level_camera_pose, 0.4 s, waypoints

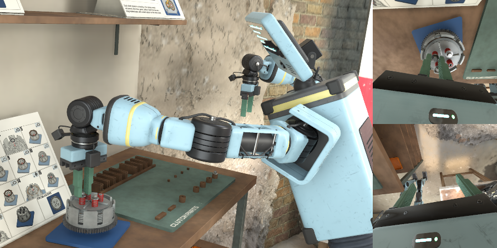R 292 411 2008, 0 100 0, 35 0 94, 100. L -223 478 1157, 0 100 0, 64 0 77, 19. Base. Camera 602, 2 24 97, 100 -9 0
R573603752500600500535500594100 L444620539500600500564500577019 B500500500

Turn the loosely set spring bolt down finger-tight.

L444620539500600500482500598019
